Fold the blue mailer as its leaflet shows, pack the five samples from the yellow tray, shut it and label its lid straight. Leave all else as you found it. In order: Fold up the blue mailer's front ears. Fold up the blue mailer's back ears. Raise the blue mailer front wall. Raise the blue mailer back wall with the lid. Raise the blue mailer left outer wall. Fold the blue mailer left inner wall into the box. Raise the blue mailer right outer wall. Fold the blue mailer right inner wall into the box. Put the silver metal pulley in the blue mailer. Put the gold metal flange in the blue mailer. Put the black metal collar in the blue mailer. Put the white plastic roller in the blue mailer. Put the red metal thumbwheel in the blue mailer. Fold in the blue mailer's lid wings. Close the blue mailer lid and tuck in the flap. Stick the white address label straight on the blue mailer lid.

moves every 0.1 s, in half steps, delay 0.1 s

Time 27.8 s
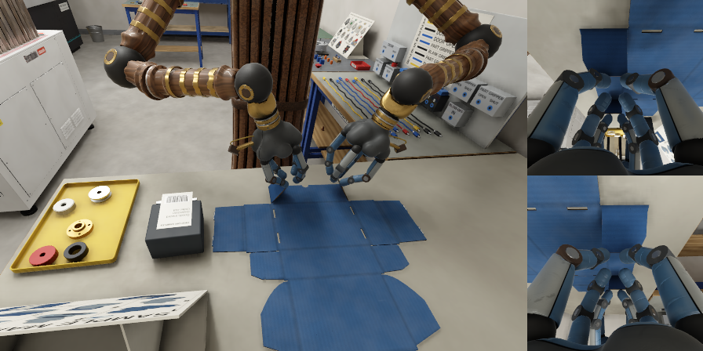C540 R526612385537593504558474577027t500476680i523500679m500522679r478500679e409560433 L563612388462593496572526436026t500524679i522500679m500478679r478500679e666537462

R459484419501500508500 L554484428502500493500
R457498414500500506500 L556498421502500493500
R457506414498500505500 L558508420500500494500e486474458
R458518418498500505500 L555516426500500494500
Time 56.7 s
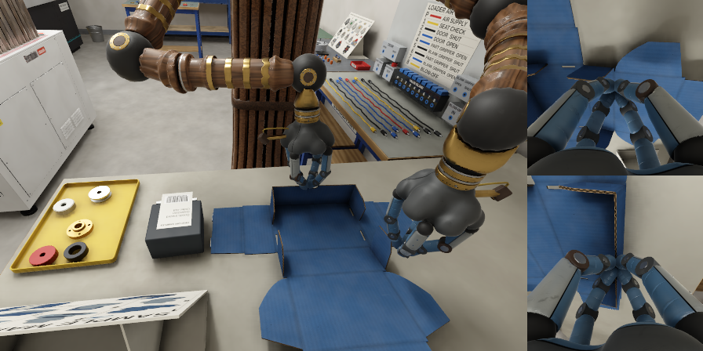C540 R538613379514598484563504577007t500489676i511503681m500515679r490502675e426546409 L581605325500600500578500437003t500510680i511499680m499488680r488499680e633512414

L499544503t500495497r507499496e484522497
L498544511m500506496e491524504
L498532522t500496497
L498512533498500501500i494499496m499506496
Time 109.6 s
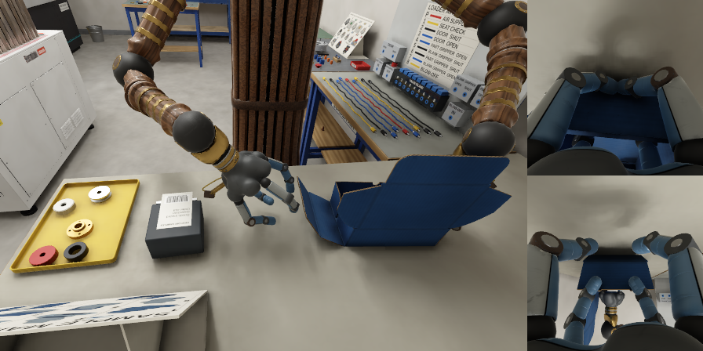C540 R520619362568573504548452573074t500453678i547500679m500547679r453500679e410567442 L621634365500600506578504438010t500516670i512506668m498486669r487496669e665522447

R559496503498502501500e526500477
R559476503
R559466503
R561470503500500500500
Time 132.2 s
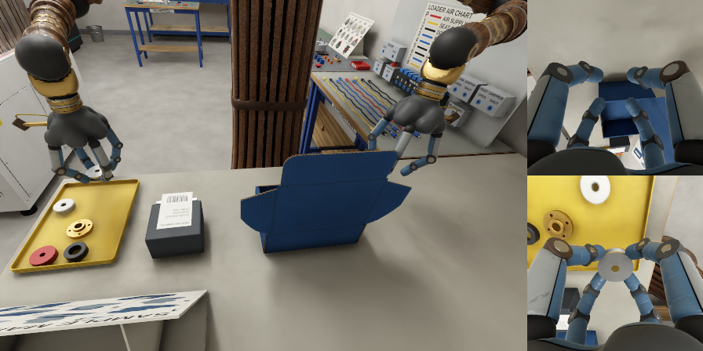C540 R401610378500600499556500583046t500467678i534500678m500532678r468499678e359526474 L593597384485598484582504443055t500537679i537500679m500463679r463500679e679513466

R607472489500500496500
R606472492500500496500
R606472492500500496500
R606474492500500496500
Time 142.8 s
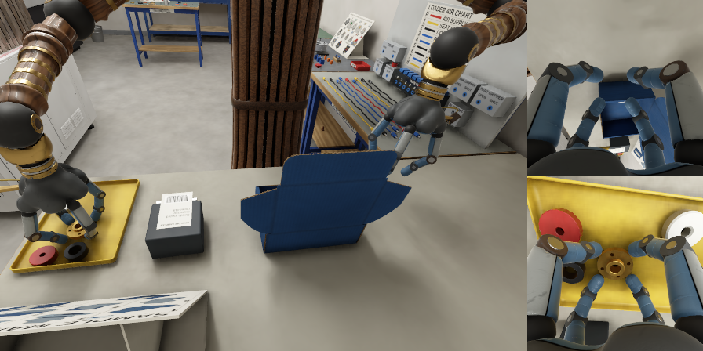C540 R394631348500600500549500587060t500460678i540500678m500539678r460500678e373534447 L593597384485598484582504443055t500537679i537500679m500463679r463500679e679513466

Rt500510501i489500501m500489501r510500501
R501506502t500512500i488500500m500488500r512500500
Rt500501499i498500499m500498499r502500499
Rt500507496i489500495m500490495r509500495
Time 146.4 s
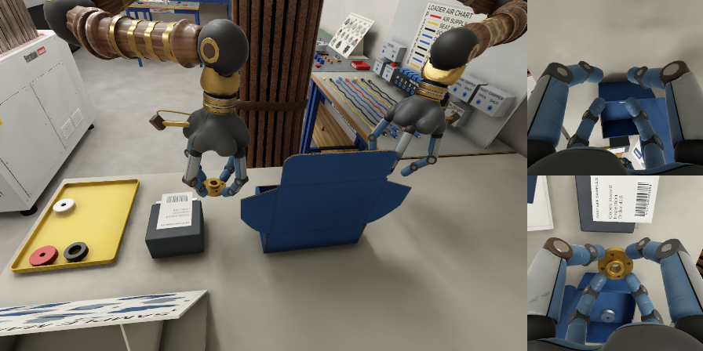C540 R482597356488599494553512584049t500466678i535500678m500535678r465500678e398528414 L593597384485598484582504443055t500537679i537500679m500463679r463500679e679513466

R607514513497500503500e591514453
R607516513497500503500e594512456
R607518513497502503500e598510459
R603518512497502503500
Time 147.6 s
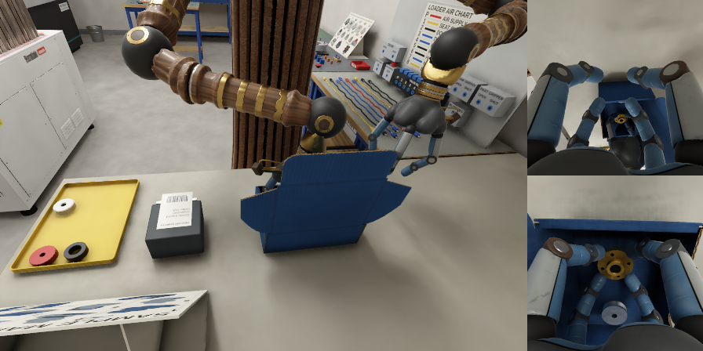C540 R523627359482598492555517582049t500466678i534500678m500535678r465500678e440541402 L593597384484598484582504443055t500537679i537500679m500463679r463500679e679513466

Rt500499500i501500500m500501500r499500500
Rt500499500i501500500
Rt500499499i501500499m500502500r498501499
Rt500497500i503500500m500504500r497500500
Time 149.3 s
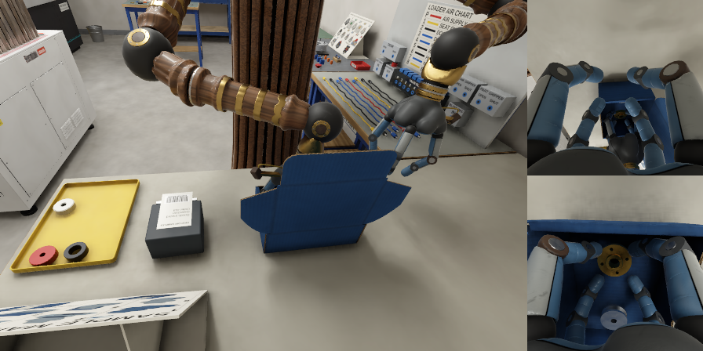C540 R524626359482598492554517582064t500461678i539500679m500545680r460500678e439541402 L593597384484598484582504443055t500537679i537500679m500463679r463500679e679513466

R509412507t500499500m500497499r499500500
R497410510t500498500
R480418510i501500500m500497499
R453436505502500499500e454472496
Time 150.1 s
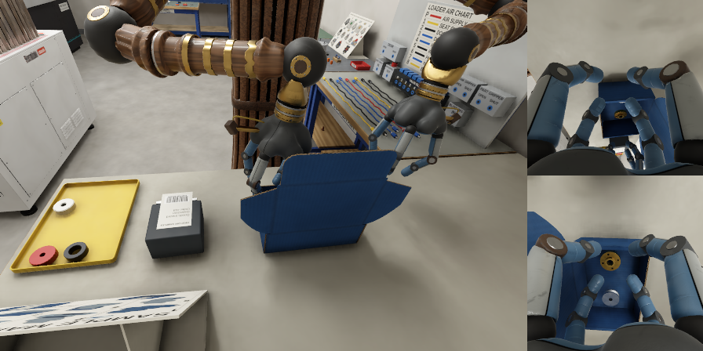C540 R508601361485599492555515582063t500459678i541500679m500541679r459500679e423533402 L593597384484597484582504443055t500537679i537500679m500463679r463500679e679513466

R389484506503502497500
R390484503503502497500e415486547
R391486501503500497500e420482548
R392490498503500497500e427482549
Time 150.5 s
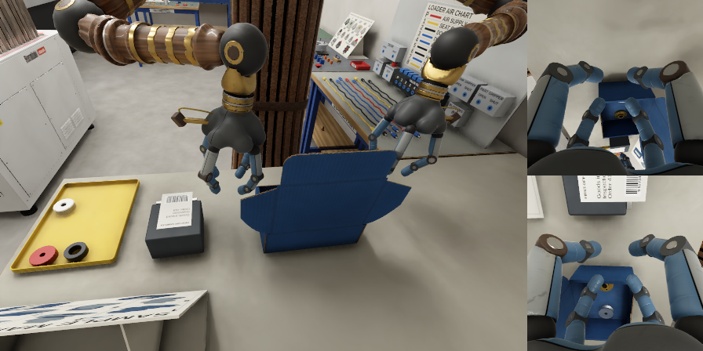C540 R481597361489599494556512582063t500459678i541500679m500541679r458500679e397531416 L593597384484597484582504443055t500537679i537500679m500463679r463500679e680513466

R395496493503500497500i501500501m500501500e436486550
R397500488503500497500
R397504483503502497500i501500500
R398510479503502497500
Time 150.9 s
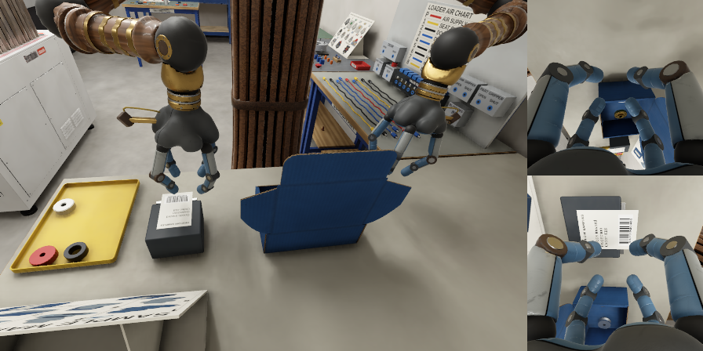C540 R461597359492600496556508582063t500459678i542500679m500542679r458500679e386529425 L593597384484598484582504443055t500537679i537500679m500463679r463500679e680513466

R399516472
R402520467501500497500
R405524463500500496500
R406528461500502496500
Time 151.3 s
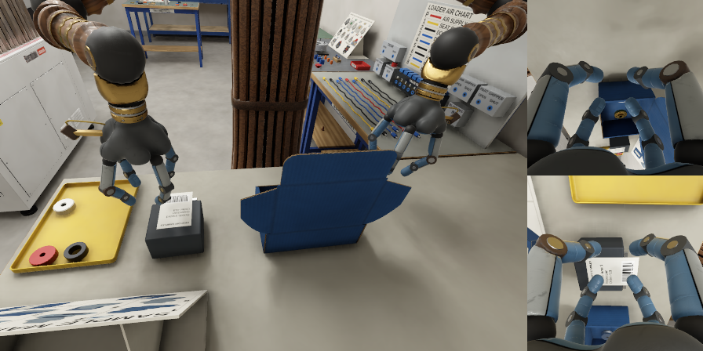C540 R439601352494600498557505582063t500459678i542500679m500542679r458500679e378527434 L593597384484598484582504443055t500537679i537500679m500463679r463500679e679513466

R406530461500502496500
R405528459e494492502
R405528459499500498500e498490494
R410528461501500497500e505494490
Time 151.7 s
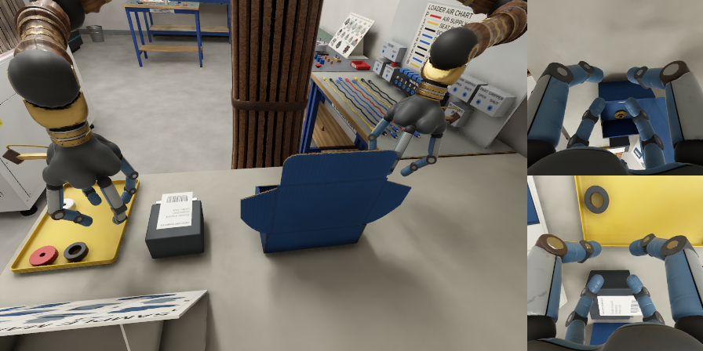C540 R418608342498600499557502582063t500459678i542500679m500542679r458500679e375527437 L593597384485598484582504443055t500537679i537500679m500463679r463500679e679513466

R416526465499500498500
R439518474499500498500
R462510484
R485502493
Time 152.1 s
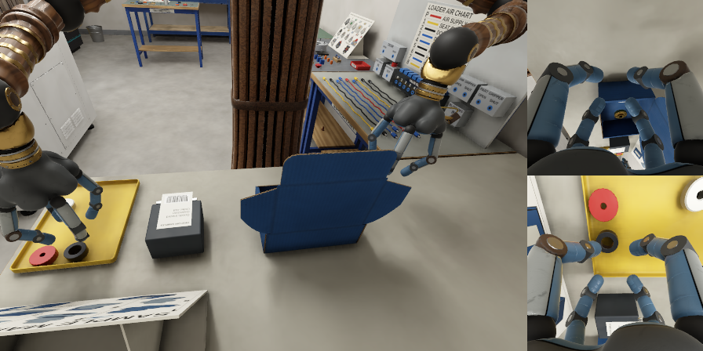C540 R402614335501600501557499582063t500459678i542500679m500542679r458500679e376526435 L593597384485598484582504443055t500537679i537500679m500463679r463500679e679513466

R497498499
hold
hold
R501516502t500501500i497500499m500497499r504500499
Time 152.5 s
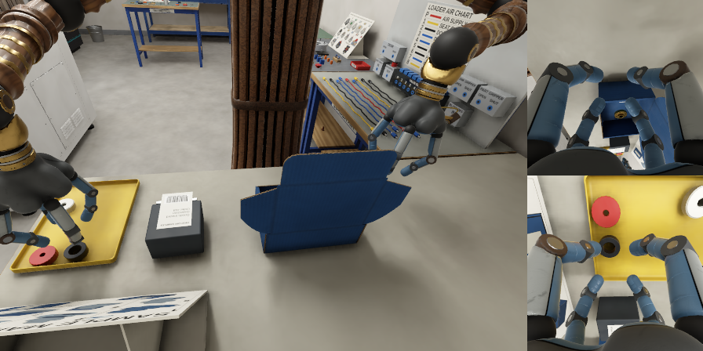C540 R401614334500600500557500582063t500459678i542500679m500542679r458500679e376526435 L593597384485598484582504443055t500537679i537500679m500463679r463500679e679513466

R501536502t500504499i493500498m500492497r508500497
R501554502t500501500i498500499m500497499r503500499
R499560503i501500501m500501501r498500501
R499554503t500498501e520520490
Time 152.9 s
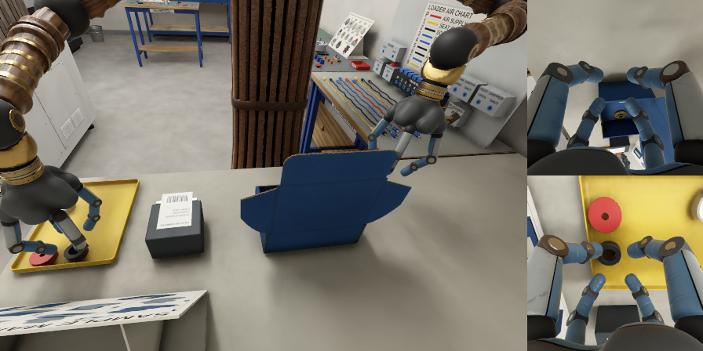C540 R401623334500600501557500582056t500461678i538500677m500537677r464500677e379529434 L593597384485598484582504443055t500537679i537500679m500463679r463500679e679513466

R501540504e515514490
R501520504e511508494
hold
hold
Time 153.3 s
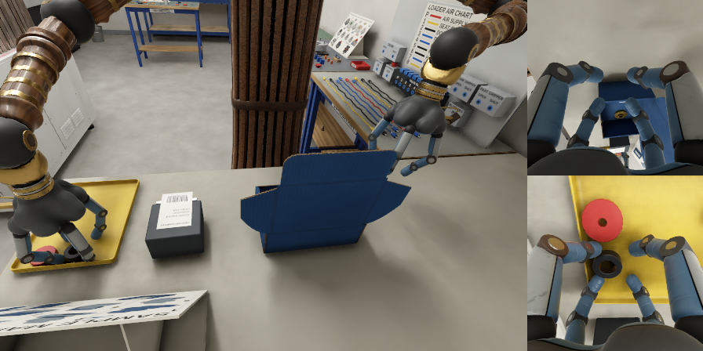C540 R401631334500600500557500582061t500460679i540500679m500540679r460500679e381533434 L593597384485598484582504443055t500537679i537500679m500463679r463500679e679513466

Rt500503500i497500500m500497500r503500500
Rt500508500i492500500m500492500r508500500
Rt500512500i488500500m500488500r512500500
Rt500499500i488500500m500488500r505500500
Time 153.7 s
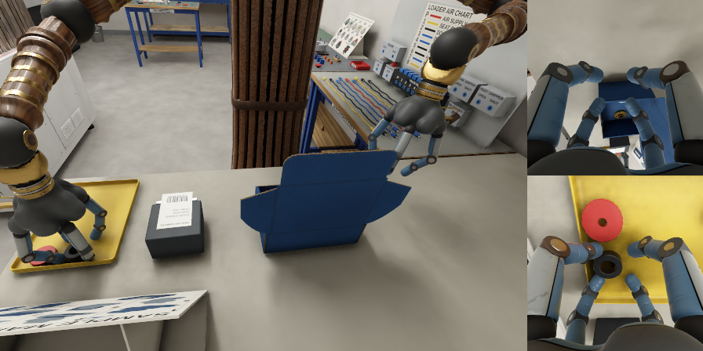C540 R401630334500600500557500582053t500463679i536500679m500536679r463501679e381533434 L593597384485598484582504443055t500537679i537500679m500463679r463500679e679513466

Ri487500500m500487500r498499500
Ri487500500m500494500
Rt500510497i493501496m501493496r511500496
Rt500518494i488501491m501487491r522500491
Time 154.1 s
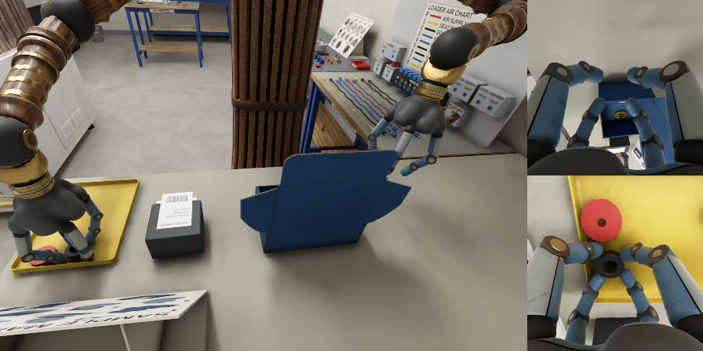C540 R401630335500600500557500582044t500461679i523499680m499525680r463500680e381533434 L593597384485598484582504443055t500537679i537500679m500463679r463500679e679513466

Rt500522492i482501486m500480487r530500487
Rt500518493i481499488
Rr526498488
R501490504
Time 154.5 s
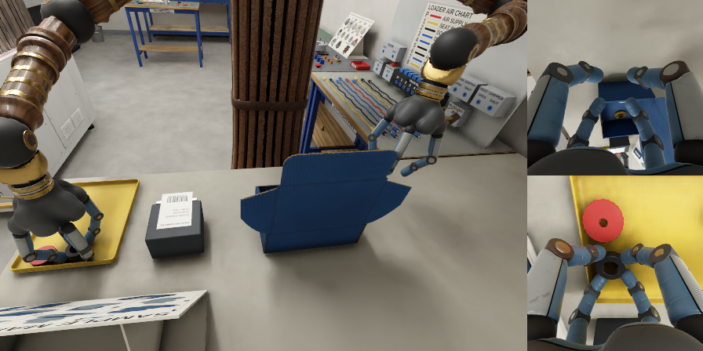C540 R401631334500600500557500582037t500467679i524501677m501524677r466502679e381533434 L593597384485598484582504443055t500537679i537500679m500463679r463500679e679513466

R501476504i482500490
R501454502
R501442502
R499458503
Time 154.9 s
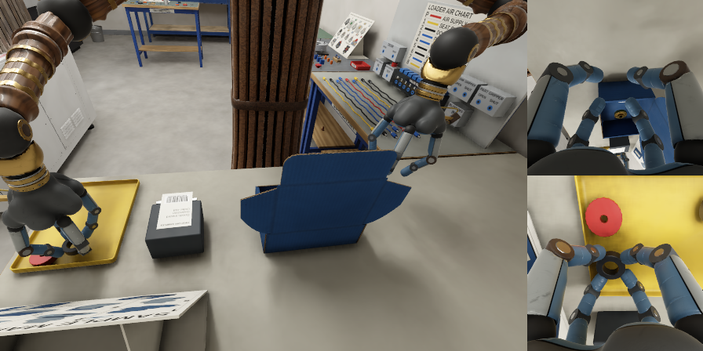C540 R401624334500600500557500582037t500467679i524500677m501524677r466502679e380531434 L593597383485598484582504443055t500537679i537500679m500463679r463500679e679513466

Rr527497487
Rt500518491m497481489
hold
R501492502
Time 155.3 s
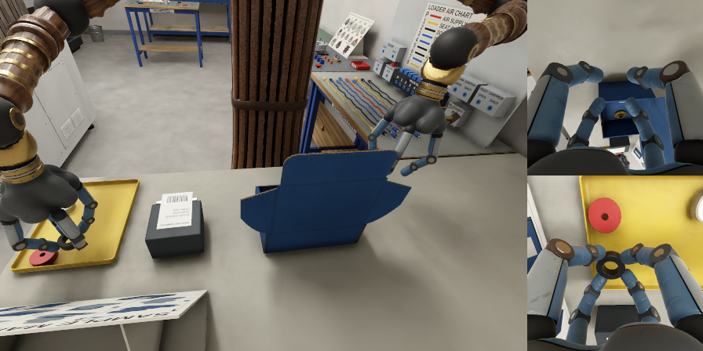C540 R401621334500600500557500582037t500467679i524500677m501524677r466502679e378529435 L593597384485598484582504443055t500537679i537500679m500463679r463500679e679513466

R503466503
R508442505i483500491m497481490
R538438509e492476495
R570448516e498484490
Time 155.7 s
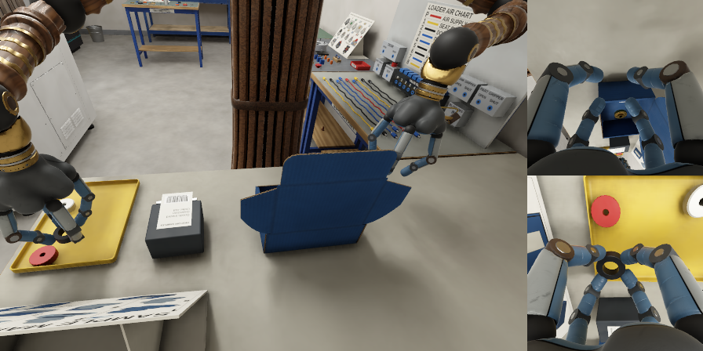C540 R402613335500600500558500582037t500468679i524501677m501524677r466502679e377527435 L593597384485598484582504443055t500537679i537500679m500463679r463500679e679513466

R591460519500500500500e506494487
R600468520e513500482
R603470523e517502478
R604470525499498498500t501518491i484501491m497482490e521504475
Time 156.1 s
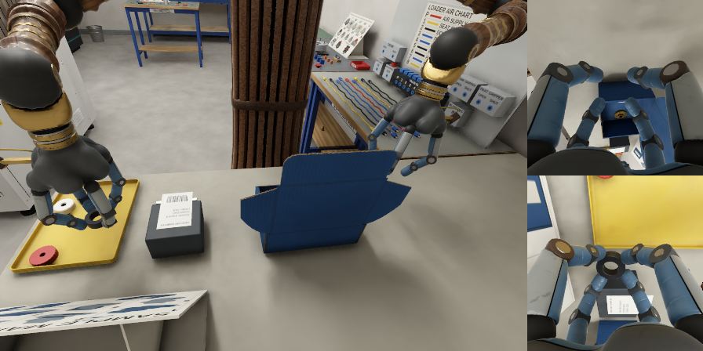C540 R422605339499600499558501582037t500468679i524501677m501524677r466502679e376525434 L593597384485598484582504443055t500537679i537500679m500463679r463500679e679513466

R603470523e524504472
R603472523e530504465
R603472523499500498500e531504465
R603476523e535504461
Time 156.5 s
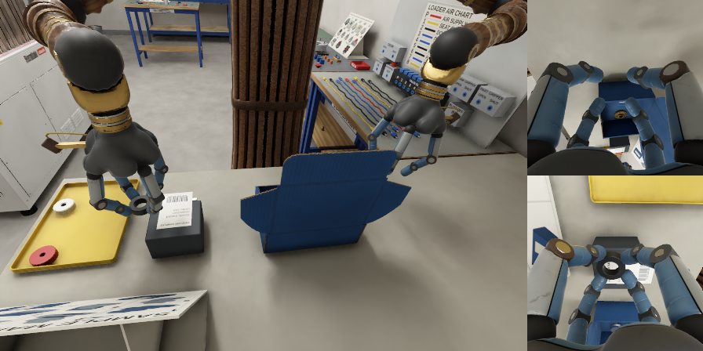C540 R445599344500600498557502582037t500468678i524501677m501525677r466502679e381526429 L593597384485598484582504443055t500537679i537500679m500463679r463500679e679513466

R603480523
R603484523
R603490523t501518491i485500492r528496486
R603496523497498499500
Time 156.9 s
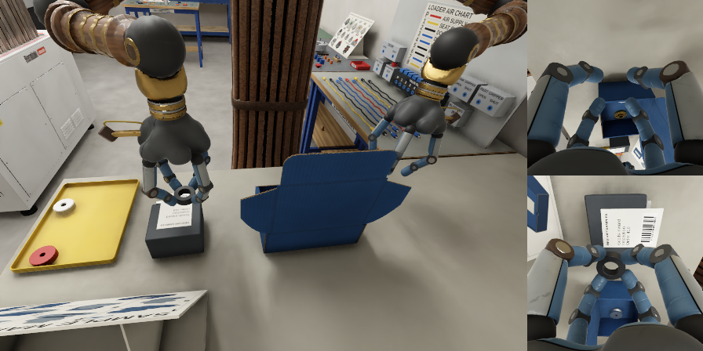C540 R468595348500600498557502582037t500468678i524501677m501525677r466502679e388527421 L593597384485598484582504443055t500537679i537500679m500463679r463500679e679513466

R603500523e555510460
R604504525e561508458
R603510523t501518491e566514460
R603514523t501519491i485501493m496482491r528497486e569518463
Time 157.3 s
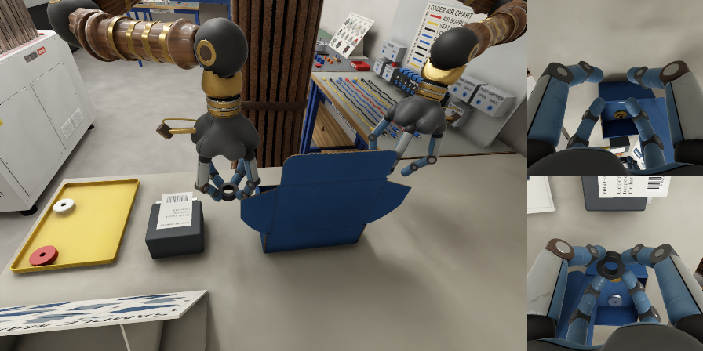C540 R491596353500600497557503582037t500468678i524501677m501525677r466502679e400529413 L593597384485598484582504443055t500537679i537500679m500463679r463500679e679513466

R604514525t501519491e572516464
R602514526497500499500t501519491e573516468
R601514524t501518491m497481490e576514469
R601516524t501518491e579512472
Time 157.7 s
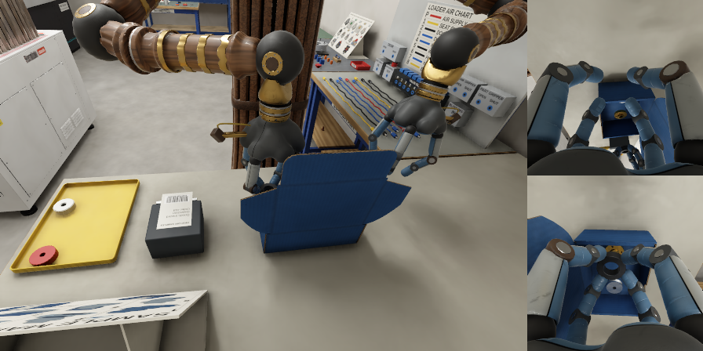C540 R514600358500600496557503582037t500469678i524502677m501526678r466502679e416533405 L593597384484598484582504443055t500537679i537500679m500463679r463500679e679513466

R596520521497498499500t502518491
R584530519t502518491
R561548515t502518491i486500493m496481490
R538568509t502518491
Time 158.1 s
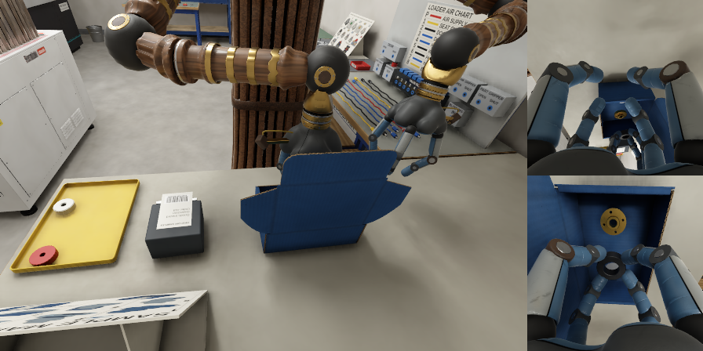C540 R534606363500600496556504583037t500469678i524502678m501525678r466502679e433536400 L593597384484598484582504443055t500537679i537500679m500463679r463500679e679513466

R515584505t502518491
R499588503t502518491e511532517
R494578502t502518491r529496485
R496560500t501514494i489500495m497485493r522497490
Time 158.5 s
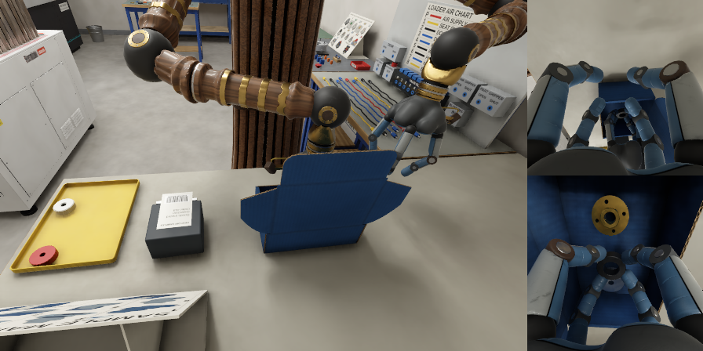C540 R538625363500600496556504583037t500469678i524502678m501525678r466502679e440543403 L593597384484598484582504443055t500537679i537500679m500463679r463500679e679513466

R496532501t500505498i496500498m499495498r508499497
Rt500499500i501500500m500501500r499500500
Rt500499500i501500500m500501500r499500500
Rt500498500i502500500m500502500r499500500
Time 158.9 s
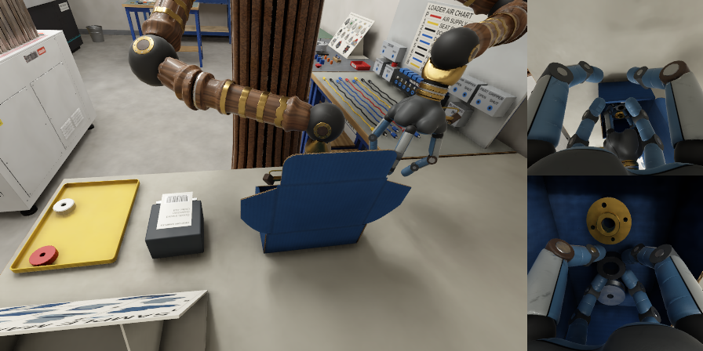C540 R537631363500600495556504583040t500467679i525502678m501527678r465503680e441546405 L593597384484598484582504443055t500537679i537500679m500463679r463500679e679513466

Ri502500500m500502500r498500500
Rt500495499i507500500m500508500r495499499
Rt500494500i512499501m499511501r494498499
hold
Rt500499501i508499501r499499500
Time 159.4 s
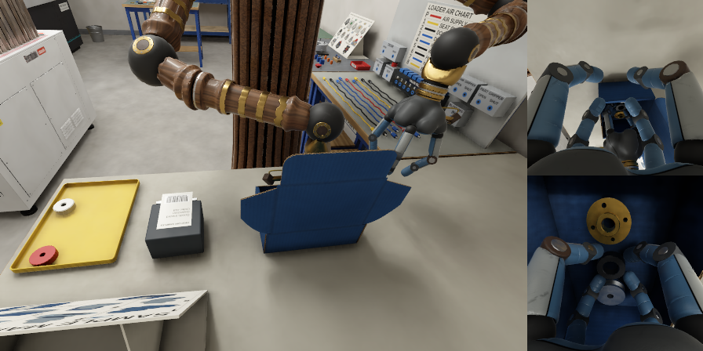C540 R537631363501600495556504583051t500462678i531502678m501533678r460502679e440546405 L593597384484598484582504443055t500537679i537500679m500463679r463500679e679513466

Ri505499500m499505500r502499500
Rt500501500i504499500m499504500
hold
R499500503i503499501m500503501
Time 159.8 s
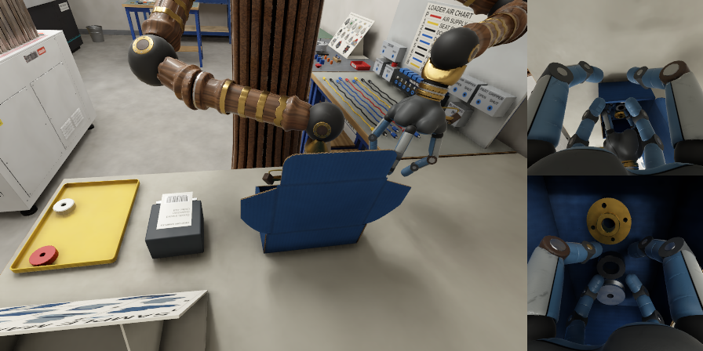C540 R537631363501600495556504583059t500461679i539500678m500539678r460500679e440546405 L593597384484598484582504443055t500537679i537500679m500463679r463500679e679513466

hold
R499498503
R498484501
R496464501
R497434503i499500500m500499500
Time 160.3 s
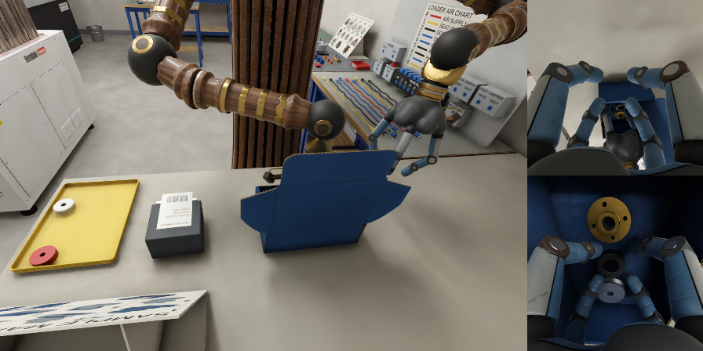C540 R537628363501600495556504583061t500461679i541500679m500541679r461500679e440546404 L593597384484598484582504443055t500537679i537500679m500463679r463500679e679513466

R495412504m500498500
R484406502i498500500e480460480
R468416501
R446436503
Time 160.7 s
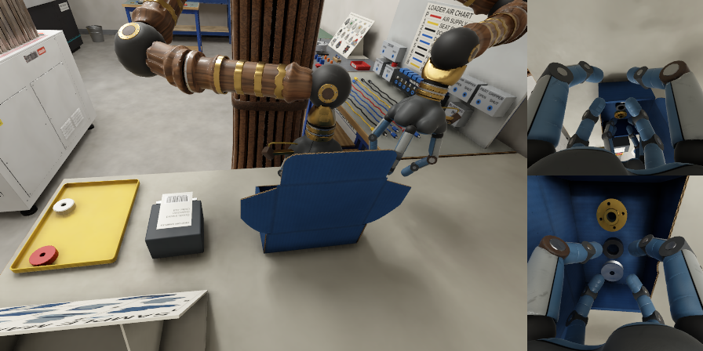C540 R535610363501600494556504583059t500461679i540500679m500540679r461500679e436540401 L593597384484597484582504443055t500537679i537500679m500463679r463500679e679513466

R422454504
R403468503
R391480505e414490533
R387486506503502501500e414488537
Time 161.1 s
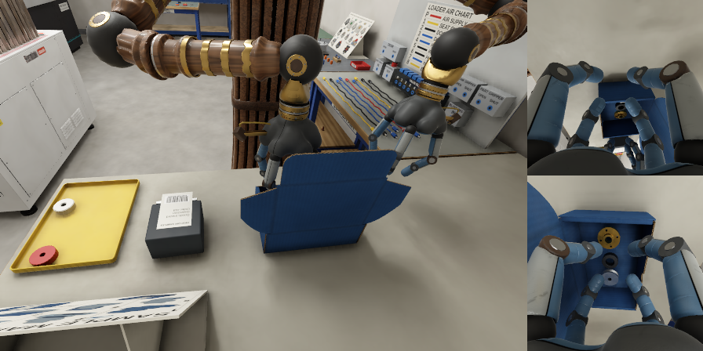C540 R518601364501600494556504583059t500461679i539500679m500540679r461500679e422536404 L593597384484597484582504443055t500537679i537500679m500463679r463500679e679513466

R388486504
R388486504503500501500
R388486504503500501500
R388486504
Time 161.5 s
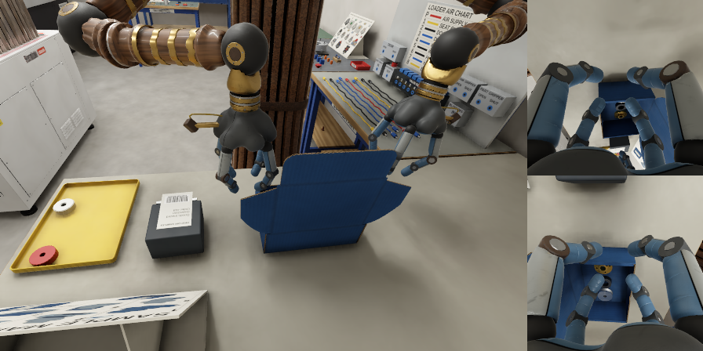C540 R494598364501600495556503583059t500461679i539500679m500540679r461500679e402534414 L593597384484597484582504443055t500537679i537500679m500463679r463500679e679513466

R391488505503500501500
R391492505
R390496503503502501500t500497500i502500500m500502500r498500500e440478551
R390500503t500495500i504500500m500504500r496500500
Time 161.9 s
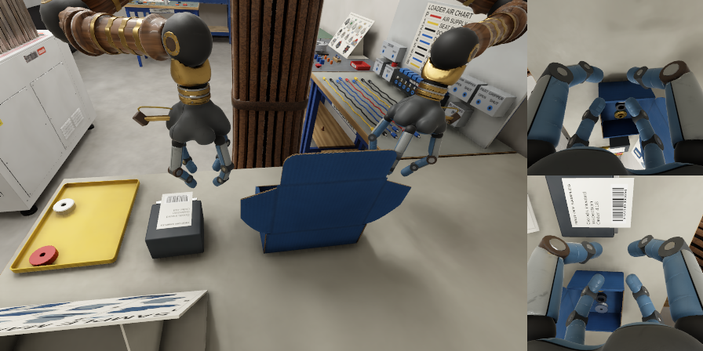C540 R469596365501600496556502583059t500461679i539500679m500540679r461500679e386531427 L593597384484597484582504443055t500537679i537500679m500463679r463500679e679513466

R391504505503500501500
R393508504
R393512504
R393518506
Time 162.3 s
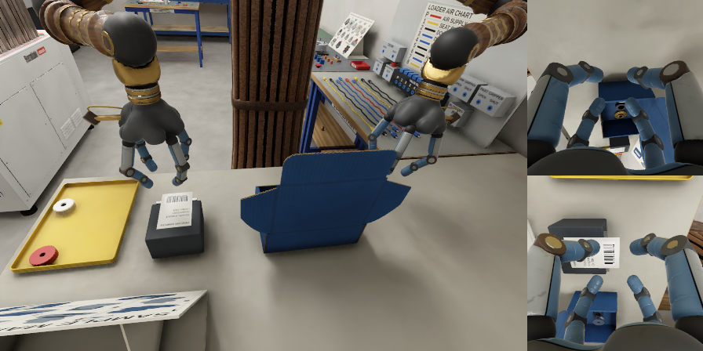C540 R445598365501600498557502582068t500456679i543500679m500543679r457500679e374528441 L593597384484598484582504443055t500537679i537500679m500463679r463500679e679513466

R393522506503502501500
R394522504
R394524504
R395524505e479488540
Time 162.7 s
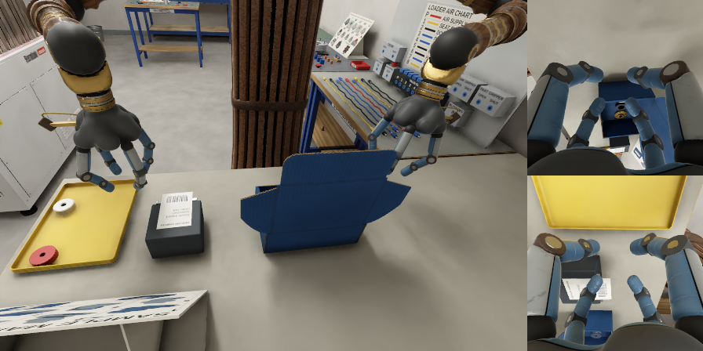C540 R422603365501600499557500582068t500456679i543500679m500543679r457500679e366527453 L593597384484598484582504443055t500537679i537500679m500463679r463500679e679513466

R395524505
R395524505501500502500
R395524505
R399524504
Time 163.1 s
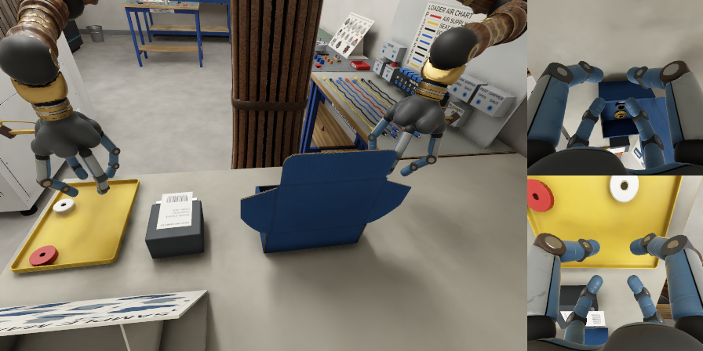C540 R398609366501600500557500582068t500456679i543500679m500543679r457500679e362525463 L593597384485598484582504443055t500537679i537500679m500463679r463500679e679513466

R407522503
R429514504
R456508504
R482502505
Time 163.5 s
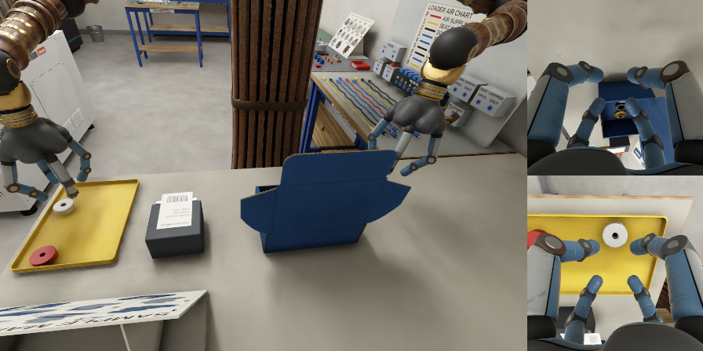C540 R380614366501600500557500582068t500456679i543500679m500543679r457500679e360524467 L593597384485598484582504443055t500537679i537500679m500463679r463500679e679513466

hold
hold
R503498501
R501502502t500502500i498500500m500498500r502500500e500494489
